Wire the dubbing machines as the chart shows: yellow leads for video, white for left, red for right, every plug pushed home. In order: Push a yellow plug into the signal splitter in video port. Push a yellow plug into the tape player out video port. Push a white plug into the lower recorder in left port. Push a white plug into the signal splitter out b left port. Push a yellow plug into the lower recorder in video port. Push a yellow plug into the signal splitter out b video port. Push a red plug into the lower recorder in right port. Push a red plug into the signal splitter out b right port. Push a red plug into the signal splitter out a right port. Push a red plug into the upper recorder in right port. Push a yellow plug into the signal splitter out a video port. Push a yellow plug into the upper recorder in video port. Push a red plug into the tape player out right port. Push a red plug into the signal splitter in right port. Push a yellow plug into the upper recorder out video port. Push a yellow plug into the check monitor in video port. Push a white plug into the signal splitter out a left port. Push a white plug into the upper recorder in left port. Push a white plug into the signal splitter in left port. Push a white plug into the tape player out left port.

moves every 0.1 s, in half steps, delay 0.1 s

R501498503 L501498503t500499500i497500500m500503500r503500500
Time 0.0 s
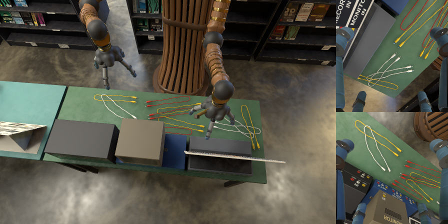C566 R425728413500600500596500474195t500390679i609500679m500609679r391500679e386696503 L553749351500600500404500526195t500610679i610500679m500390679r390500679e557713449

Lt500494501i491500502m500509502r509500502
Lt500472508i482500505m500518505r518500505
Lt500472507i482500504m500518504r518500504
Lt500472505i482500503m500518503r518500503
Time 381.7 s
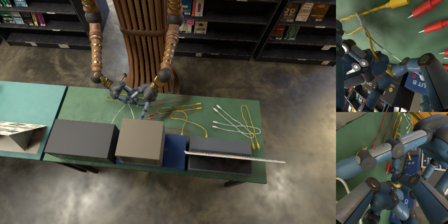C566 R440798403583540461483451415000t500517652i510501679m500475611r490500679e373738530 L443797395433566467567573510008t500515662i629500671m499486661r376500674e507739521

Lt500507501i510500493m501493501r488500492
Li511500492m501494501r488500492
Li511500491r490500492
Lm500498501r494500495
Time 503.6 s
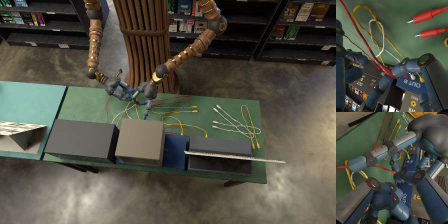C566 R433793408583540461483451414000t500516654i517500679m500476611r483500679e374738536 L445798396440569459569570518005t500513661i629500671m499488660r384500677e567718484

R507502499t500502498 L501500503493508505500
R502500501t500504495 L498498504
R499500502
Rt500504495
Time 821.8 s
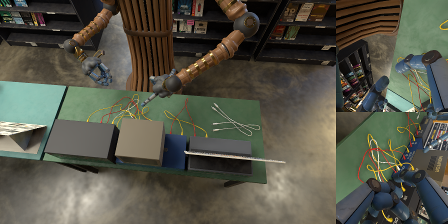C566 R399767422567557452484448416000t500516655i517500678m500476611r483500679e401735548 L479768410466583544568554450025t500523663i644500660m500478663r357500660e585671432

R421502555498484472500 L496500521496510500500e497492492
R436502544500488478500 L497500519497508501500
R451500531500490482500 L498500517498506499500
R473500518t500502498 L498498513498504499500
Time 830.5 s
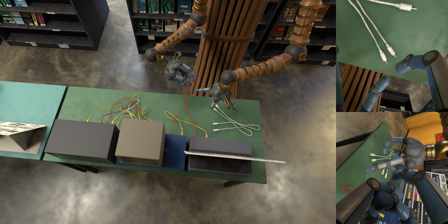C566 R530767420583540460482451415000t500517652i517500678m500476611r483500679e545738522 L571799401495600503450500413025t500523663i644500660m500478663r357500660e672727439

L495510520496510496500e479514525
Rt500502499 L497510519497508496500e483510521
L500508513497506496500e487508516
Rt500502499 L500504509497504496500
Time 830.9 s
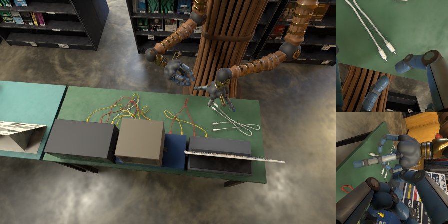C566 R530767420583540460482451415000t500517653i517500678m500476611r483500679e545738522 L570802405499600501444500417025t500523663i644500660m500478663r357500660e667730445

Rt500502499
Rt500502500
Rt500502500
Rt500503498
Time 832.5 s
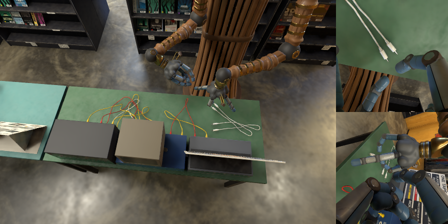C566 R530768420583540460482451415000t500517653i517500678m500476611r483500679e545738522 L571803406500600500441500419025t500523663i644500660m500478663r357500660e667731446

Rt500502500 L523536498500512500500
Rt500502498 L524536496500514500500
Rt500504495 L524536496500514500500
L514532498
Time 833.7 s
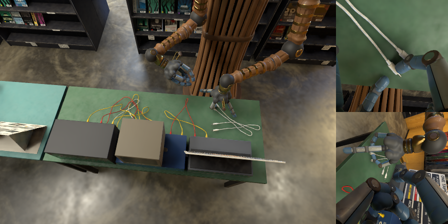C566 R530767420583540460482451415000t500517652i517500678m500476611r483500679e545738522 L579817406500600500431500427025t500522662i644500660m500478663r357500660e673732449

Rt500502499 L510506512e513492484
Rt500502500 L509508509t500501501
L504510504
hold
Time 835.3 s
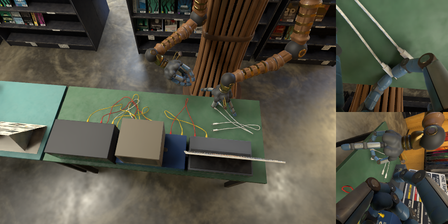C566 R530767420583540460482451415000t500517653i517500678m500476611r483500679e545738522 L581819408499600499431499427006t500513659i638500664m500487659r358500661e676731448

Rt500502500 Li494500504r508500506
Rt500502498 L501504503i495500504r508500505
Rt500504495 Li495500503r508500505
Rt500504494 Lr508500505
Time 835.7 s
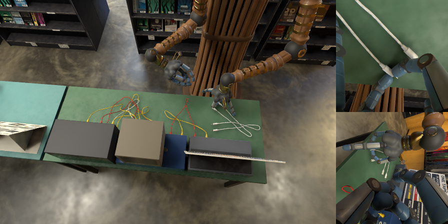C566 R530767420583540460482451415000t500515656i517500678m500476611r483500679e545738522 L581818408501600499431500427005t500513660i634500668m499488661r368500668e675731447

Rt500504495 Lr508500505
Rt500503496 Lt500494496i492500505r509500505
hold
hold
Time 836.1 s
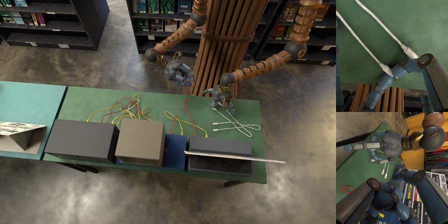C566 R530767420583540460482451415000t500517652i517500678m500476611r483500679e545738522 L581818408501600499431500427005t500513660i634500667m500487661r378500674e675731447

L501496503i492500505r504500501
Rt500502499 L502490501
L502484501i492500505m501508494
Rt500502499 L501480503i492500505
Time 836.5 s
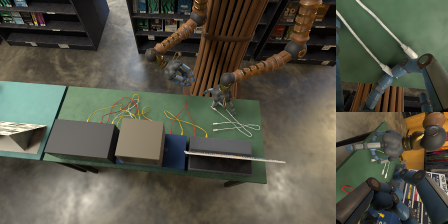C566 R530768420583540460482451415000t500517652i517500678m500476611r483500679e545738522 L581817408501600499431500427005t500513661i630500670m500487661r384500677e676731447

Rt500502499 L503480504i492500504
Rt500502500 L503482504
Rt500502500 L501488503
Li496500502
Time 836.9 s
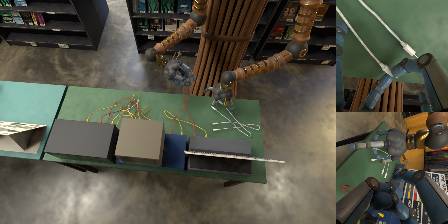C566 R530767420583540460482451415000t500516655i517500678m500476611r483500679e545738522 L581813409500600500431500427005t500512661i620500675m500487661r385500677e677730447

Rt500504495
hold
Rt500504494 L504498502
R509502500 L506492496503492504500
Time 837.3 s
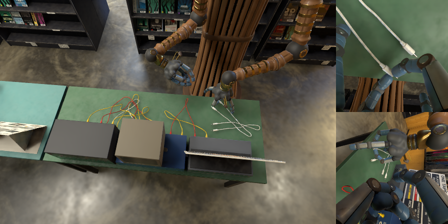C566 R530767420583540460482451415000t500517653i517500678m500476611r483500679e545738522 L581813409500600500431500427005t500512661i616500677m500487661r385500677e677730446

R515506496 L511484487506482505500
R519506494 L513478482510476507500
R521506495 L514474480510474507500
R523508494t500502499 L514472480510472507500
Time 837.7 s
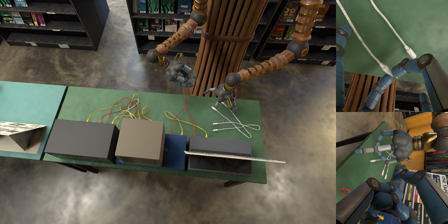C566 R533769418583540460483451415000t500517652i517500678m500476611r483500679e545738523 L583809406495600505442501418005t500512661i616500677m500487661r385500677e679731448

R524510492 L514472480510472507500
R524510492t500502499 L515476483511472510500e502508523
R525510490t500502499 L515478483511472510500
R527510491t500502500 L513480484510472507500
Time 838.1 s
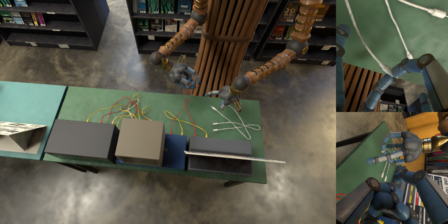C566 R538771416583540460483451414000t500517654i517500678m500476611r483500679e546737524 L585804401486598511461505408005t500512661i616500677m500487661r385500677e680732453

R528510489t500502500 L512484486510472507500
R528512489t500503498 L512490486510472507500
R527512491t500504495 L511494487510472507500
R527512491 L510496489510472507500
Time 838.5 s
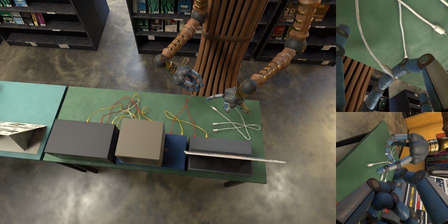C566 R544774413583540460483451414000t500515656i517500678m500476611r483500679e546737526 L587801398478596515482511402005t500512661i616500677m500487661r385500677e680734457

R528514489t500504494 L510496489509472509500
R527512491 L509496491509474509500e485512530
R525510490 L512496490510472507500
R527510491 L509496491510472507500
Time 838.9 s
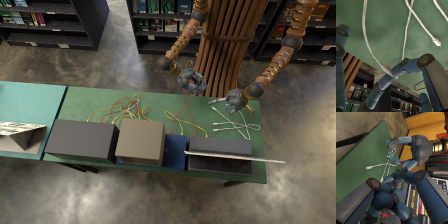C566 R550777411583540460483451414000t500517652i517500678m500476611r483500679e547737526 L589800395468593517502518402005t500512661i616500677m500487661r385500677e677736464

R527510491t500502498 L509496491510472507500
R527510491t500502499 L512498490510472507500
R526512488 L511498492509472509500
R526512488t500502499 L511498492509472509500t500494495i499500500m501507495
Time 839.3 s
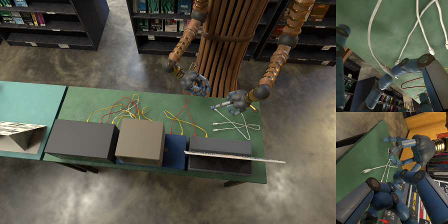C566 R556780408583540460483451414000t500517653i517500678m500476611r483500679e547737527 L591799392459590516522526406005t500512661i616500677m500487661r385500677e674738470

R528510489t500502499 L509498491510472507500
R528512489t500502500 L508498493510472507500
R528512489t500502500 L510498494510472507500
R528510489 L511496492512472508500
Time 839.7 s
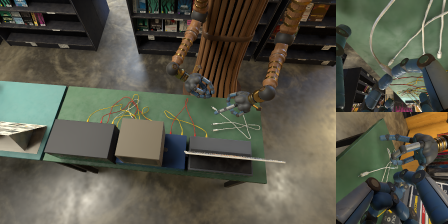C566 R562783405583540460483451414000t500516655i517500678m500476611r483500679e547737526 L592799390450586512540535415005t500512661i615500677m500487661r385500677e671739476

R529510492t500504495 L510496494512474508500
R529510492 L510498494509474509500
R526512493t500504494 L509498496509472509500
R525510490 L509496496511472510500e546492503
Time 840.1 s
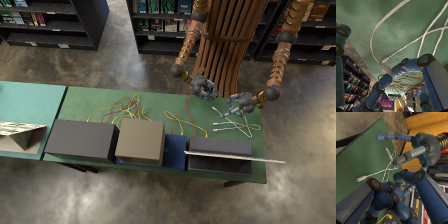C566 R568785403583540460483451415000t500516654i517500678m500476611r483500679e547737526 L594798388443582508554545429005t500512661i615500677m500487661r385500677e675739478

R527510491 L507498495509472509500e550490498
R527510491 L505498494509472509500e549490500
R527512491 L507498495511472510500e547490501
R525512490t500502498 L507496495511472510500e544488502
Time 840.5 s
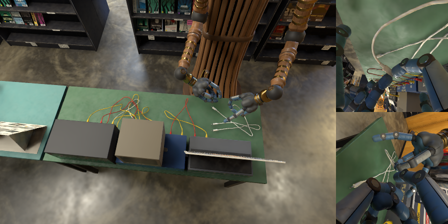C566 R574788400583540460483451415000t500517652i517500678m500476611r483500679e547737525 L595798386437577501565553446005t500512661i615500677m500487661r385500677e685737478

R525512490t500502499 L504496496509472509500e541488503
R522512491 L504498497509472509500e541488503
R520512492t500502500 L504498497509472509500e541488503
R520508492t500502500 L504498497509472509500e537488503
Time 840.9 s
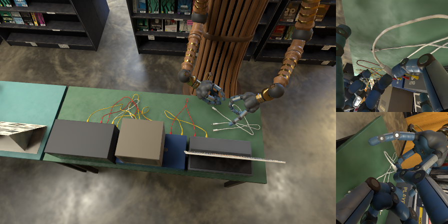C566 R579791398583540460482451415000t500517653i517500678m500476611r483500679e547738524 L596798384433573492571561465005t500512661i615500677m500487661r385500677e695734479

R519506494t500502500 L504498497509472509500e534488504
R516506495t500503498 L504498500511472510500t500493494m501508495e533488505
R513506496t500504495 L502498501511472510500e531488504
R513504496 L501500503510474507500e529488501
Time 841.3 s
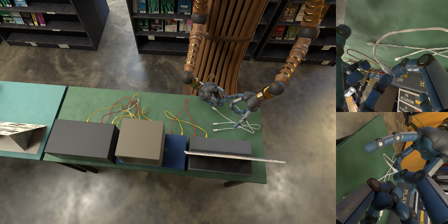C566 R583793396583540460483451414000t500515656i517500678m500476611r483500679e546738523 L597797383430570483572568486005t500512661i615500677m500487661r385500677e703731480

R513504496t500504494 L501500503508478506500e525488499
R513504497 L499498502506482505500e518490500
R508504497 L499498502503486504500
R504502500 L499498502501494503500e506498501
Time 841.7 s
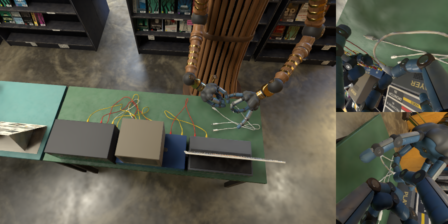C566 R586794395583540460483451415000t500517652i517500678m500476611r483500679e546738522 L597797382431568476570572502005t500512661i615500677m500487662r385500677e708729480

Rt500502498
Rt500502499 L499498502500500500500
hold
Rt500502499
Rt500502499
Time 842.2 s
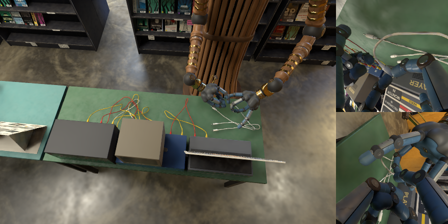C566 R587794395583540460483451415000t500517654i517500678m500476611r483500679e546738522 L597797382431567475569572503005t500512661i615500677m500487662r385500677e709729481

Rt500502500
Rt500502500 L499500502
Rt500502498 L498500504
Rt500504495
Rt500504494
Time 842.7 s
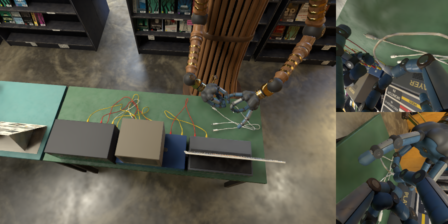C566 R587794395583540460483451415000t500515656i517500678m500476611r483500679e546738522 L597797383431567475569572503005t500512661i615500677m500487662r385500677e709729481

Rt500504495
Rt500503496
R504500500501504498500
R517504497503510499500
R527508496503514499500
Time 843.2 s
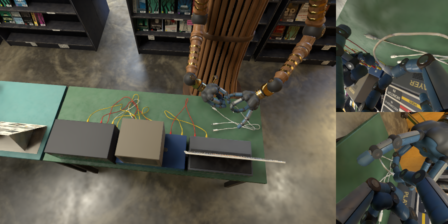C566 R588794394582540459480452415000t500517652i517500678m500476611r483500679e546738522 L597797383431567475569572503005t500512661i615500677m500487662r385500677e709729481

R530510493504514497500t500502499
R527510491503510499500
R519508489500506500500t500502499
R513504491t500502499
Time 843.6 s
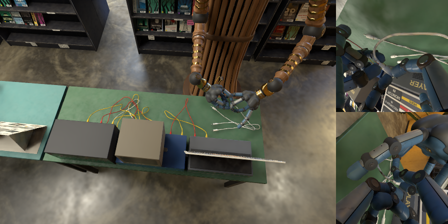C566 R594797392578540453473454415000t500517653i517500678m500476611r483500679e548737524 L597797383431567475569572503005t500512661i615500677m500487662r385500677e709729481

Rt500502500
Rt500502500
hold
Rt500504495
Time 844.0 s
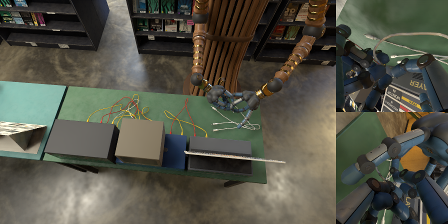C566 R595797391578540452472454416000t500515656i517500678m500476611r483500679e548738524 L597797383431567475569572503005t500512661i615500677m500487662r385500677e709729481

hold
Rt500504494i493500499r508500499
hold
Ri492500498r509500498
Ri492500497r507500497
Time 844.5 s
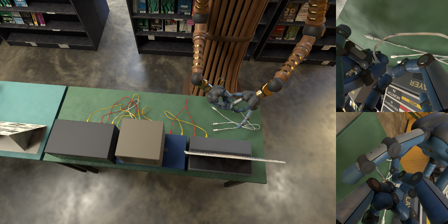C566 R595797391578540452472454416000t500517652i512500678m500476611r488500679e548738524 L597797383431567475569572503005t500512661i615500677m500487662r385500677e709729481

Ri490500497r512500494
Rt500502499r514500493
Ri489499495r514500492
Rt500502499i485499491r516500490
Rt500502499i484499490
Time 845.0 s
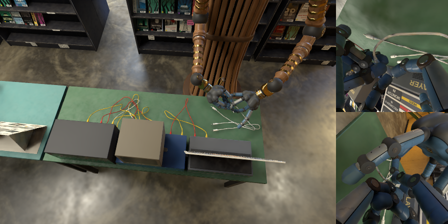C566 R595797391578540452472454416000t500517653i511500680m500476611r490500679e548738524 L597797383431567475569572503005t500512661i615500677m500487661r385500677e709729481

Rt500502500r516501490
hold
hold
Lt500496497m500504497e504496491
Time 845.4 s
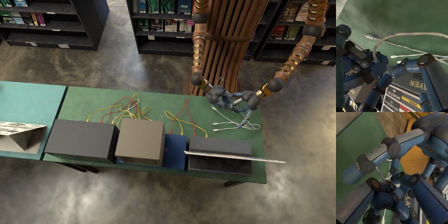C566 R595797391578540452472454416000t500515656i510500679m500476611r490500679e548738524 L597797383431567475569572503005t500512661i615500677m500487662r385500677e709729481

L500498500t500499500m500501500e512492486
L501500498t500501500m500499500e513492482
L502500496t500502500m500498500e513492482
L505496498t500503500m500497500
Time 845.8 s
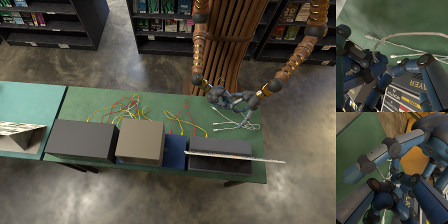C566 R595797391578540452472454416000t500515656i510500679m500476611r490500679e548738524 L597797382431567475569572503006t500512661i615500677m500487662r385500677e711727478

L511490501t500504500i502500499m500496500r498500499
L521484502t500507501i514500493m500493501r487500493e531480487
L530476504t500506501i517500491r483500491e549466478
L532470507t500505501i517500490m500495501r479500487
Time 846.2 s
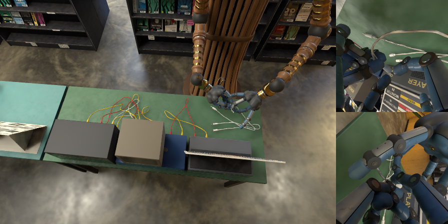C566 R595797391578540452472454416000t500516656i510500679m500476611r490500679e548738524 L600796382431568475569572504015t500518661i619500675m500482662r381500675e716724476

L532474512t500502501i516500489r486500491
L520482510i514500490r490500493
Lr493500495
L497498501i504500496r494500495
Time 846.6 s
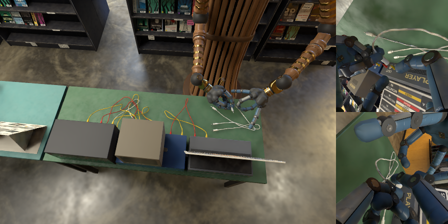C566 R595797391578540452472454416000t500516656i510500679m500476611r490500679e548737523 L607791383431567474569572504025t500522663i641500662m500478663r360500662e724719476

Li502500498
Li504500496
hold
L505492503
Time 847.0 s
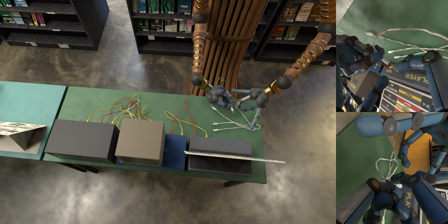C566 R595797391578540452472454416000t500515656i510500679m500476611r490500679e548737523 L607791383431567475569572503025t500522663i643500661m500478663r355500658e724719476

L515480501
L526470497
L535464497
L530470499
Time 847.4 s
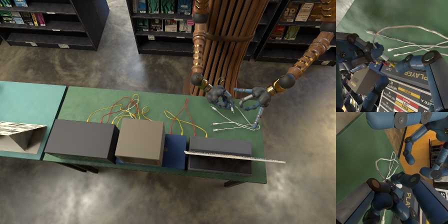C566 R595797391578540452472454416000t500516656i510500679m500476611r490500679e548737524 L610787383431567475569572504025t500522663i643500660m500477663r354500658e727717476

L513486500
L500496500
hold
hold
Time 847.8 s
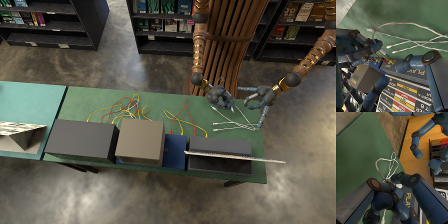C566 R595797391578540452472454416000t500516655i510500679m500476611r490500679e548737523 L614783382431567475569572503025t500522663i643500660m500477663r354500658e731714476

hold
hold
L500496500
L499492493496500498500e494506499
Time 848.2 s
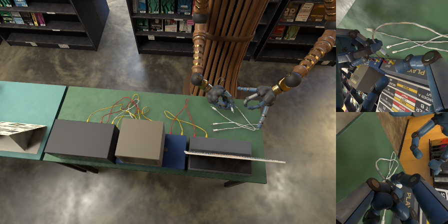C566 R595797391578540452472454416000t500515656i510500679m500476611r490500679e548737523 L614783382431567475569572503025t500522663i643500660m500477663r354500658e731714476

L502488483493502496500e488512501
L505484471491504496500e483514498
L507480463488506492500e477516497
L513474455485506490500e472520497
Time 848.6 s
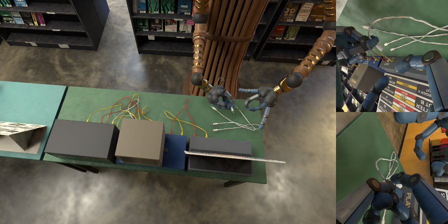C566 R595797391578540452472454416000t500515656i510500679m500476611r490500679e548738524 L615781378432568473570571499025t500522663i643500660m500477663r354500658e729716476

L520470447483506489500e469522500
L526466444482506487500e462524499
L534464441481506484500e460526500
L546464440481506484500e455530500
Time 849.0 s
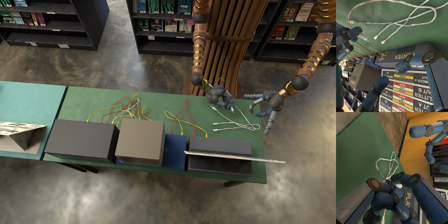C566 R595797391578540452472454416000t500516655i510500679m500476611r490500679e548737524 L620775366436570468576564487025t500522663i643500660m500477663r354500658e722720476

L555464443482504482500e450530502
L566468448483504480500e447530503
L573470456486504479500e443530503
L582476465490502479500e441528502
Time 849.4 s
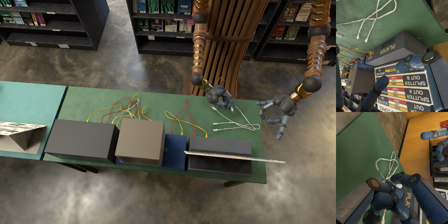C566 R595797391578540452472454416000t500516656i510500679m500476611r490500679e548738524 L633768353443573462582551475025t500522663i643500660m500477663r354500658e712727476

L588482477493502479500e438526503
L590490489496502480500e438526503
L592496504500502482500e438524503
L591504519504502484500e438520503
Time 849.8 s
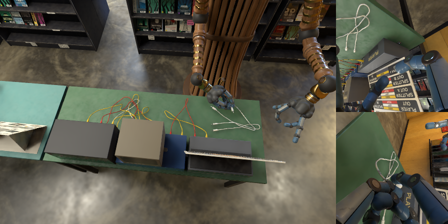C566 R595797391578540452472454416000t500515656i510500679m500476611r490500679e548738524 L653764347453578459588537470025t500522663i643500660m500477663r354500658e699732477

L587510532507502486500e440518504
L580516542508502488500e445516504
L571522551512504490500e449512504
L562524560514504494500e454508502
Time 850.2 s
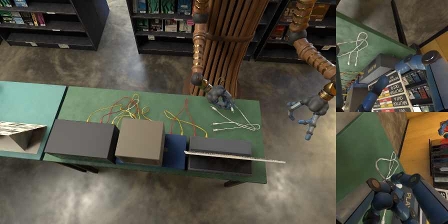C566 R595797391578540452472454416000t500516656i510500679m500476611r490500679e548738524 L672766353460584463590530469025t500522663i643500660m500477663r354500658e685737478

L551524564513504496500
L542524564514504498500e466506505
L533524564513504500500
L521522557513504502500
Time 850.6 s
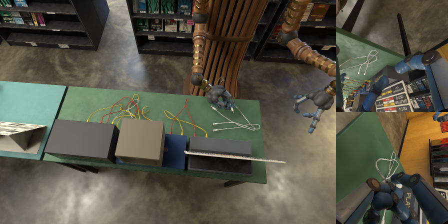C566 R595797391578540452472454416000t500516655i510500679m500476611r490500679e548737524 L685772367461588472590531469025t500522663i643500660m500477663r354500658e674739480

L516516548511502501500
L511512541509502500500
L506508532508502502500
L504504520
